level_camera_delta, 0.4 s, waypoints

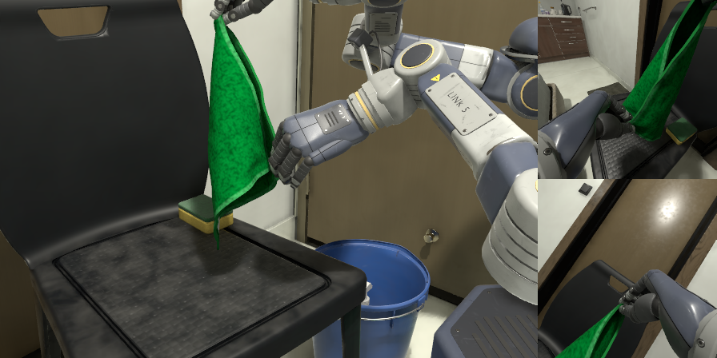R -69 73 807, -71 67 20, -62 -74 26, 0, tips 14 38 125, 22 50 126, 4 47 125, -13 47 122, -27 49 109. L 19 278 728, -41 78 47, 83 11 55, 0, tips 14 -41 126, 22 -53 126, 3 -49 127, -12 -47 121, -27 -49 109. Camera 904, 0 38 92, 100 0 0

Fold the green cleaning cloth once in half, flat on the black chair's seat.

R461508504476500501501t502521492i498489496m501495498r500500500l500500500 L453470442475509496500t503477491i497514495m501507497r500499500l500500500
